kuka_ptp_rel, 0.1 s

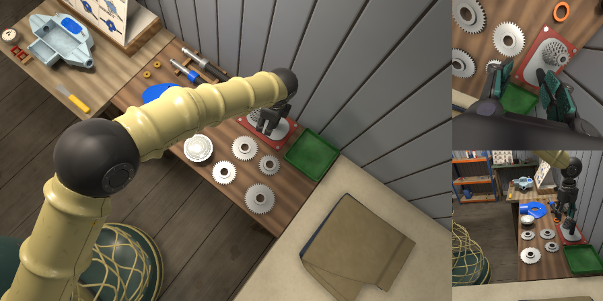R joints 125 -8 -15 72 20 -56 61, 924 -253 150, 0 0 -100, 97 25 1, 62. Torso joints 605. Camera 539 -383 1030, 24 19 -95, 63 -78 0

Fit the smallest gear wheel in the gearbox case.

PTP_REL {A1 1.17, A2 0.94, A3 -0.19, A4 2.82, A5 -0.23, A6 1.63, A7 -1.49}
